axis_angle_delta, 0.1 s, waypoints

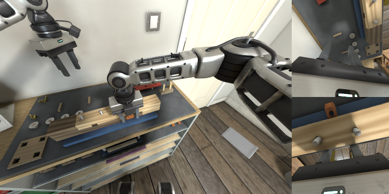R 355 67 65, 1 -1 -100, 34 -94 1, 50. L 481 302 220, 0 0 -100, -97 26 0, 48. Base. Head 0 45. Camera 122 0 421, 71 0 -71, 0 -100 0

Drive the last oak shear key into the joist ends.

right position: 0.0 -0.1 0.0; rotation: 0.54 -0.26 0.80 0.1
left position: 0.0 0.0 0.0; rotation: -0.56 -0.22 0.80 0.3
base: 0.0 0.0 0.0
head: 0.3 -0.6
